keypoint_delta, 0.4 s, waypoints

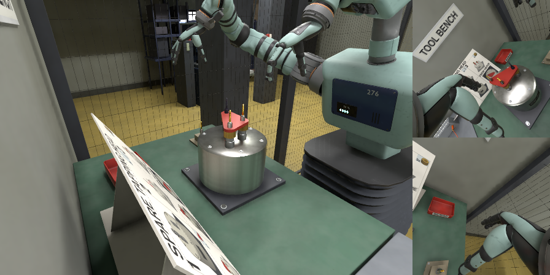R -57 105 773, 0 100 0, -100 0 5, 81, tips 13 -11 103, 18 89 104, 3 90 105. L 189 113 553, 1 100 0, 93 -1 36, 81, tips 13 10 103, 18 -89 104, 3 -90 105. Base. Camera 429, -1 44 90, 100 3 0

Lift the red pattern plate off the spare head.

R500500500t500500500i500500500m500500500 L404532513503502468490499531 B500500500
